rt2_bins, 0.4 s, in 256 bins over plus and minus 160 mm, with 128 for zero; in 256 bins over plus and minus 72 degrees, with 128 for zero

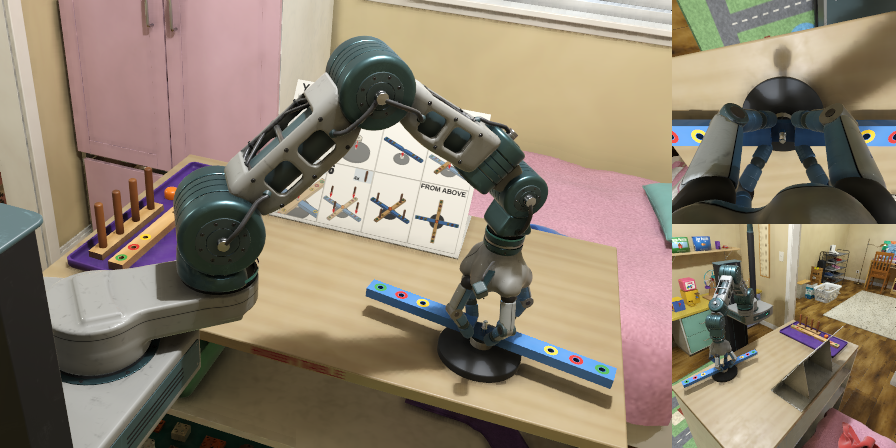R 406 -482 63, 0 0 -100, 81 58 0, 43, tips 0 -26 156, 26 0 157, 0 36 157, -37 0 157. Base. Camera -529 -485 773, 82 24 -51, 32 -95 7

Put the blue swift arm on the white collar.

0 128 127 124 128 128 128 210 128 128 128 128 128 128 128 128 128 128 128 128 128 128 128
